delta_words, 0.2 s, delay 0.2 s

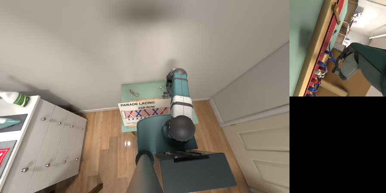R 194 886 413, -69 43 -58, 64 -1 -77, 0, tips 18 35 107, 20 48 107, 6 45 63. Base. Head -6 63. Camera 965, 0 89 45, 100 0 0

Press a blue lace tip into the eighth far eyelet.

R right 1 down 15 tipaway 1t500505498i501495497m500500500 B500500500
